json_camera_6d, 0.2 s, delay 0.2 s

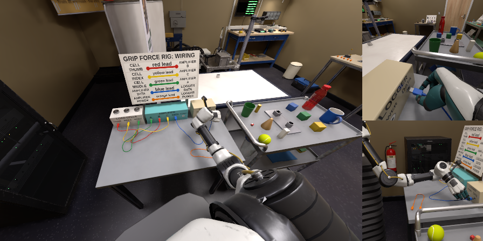R 215 -32 878, -11 15 98, 98 -12 12, 5, tips 16 32 124, 16 59 126, 7 45 63, -10 43 56, -22 42 51. Base. Camera 650, 0 -70 -71
{"arm": {"position": [0.215, -0.032, 0.878], "rotation": [-0.140, -0.981, 0.132, 0.985, -0.124, 0.124], "gripper": 0.005, "thumb": [0.016, 0.032, 0.124], "index": [0.016, 0.059, 0.126], "middle": [0.007, 0.045, 0.063], "ring": [-0.010, 0.043, 0.056], "little": [-0.022, 0.042, 0.051]}, "base": [0.000, 0.000, 0.000]}

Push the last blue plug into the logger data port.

{"arm": {"position": [0.216, -0.037, 0.882], "rotation": [-0.162, -0.977, 0.139, 0.979, -0.142, 0.146], "gripper": 0.000, "thumb": [0.017, 0.041, 0.122], "index": [0.017, 0.049, 0.122], "middle": [0.007, 0.045, 0.063], "ring": [-0.010, 0.043, 0.056], "little": [-0.021, 0.041, 0.052]}, "base": [0.000, 0.000, 0.000]}
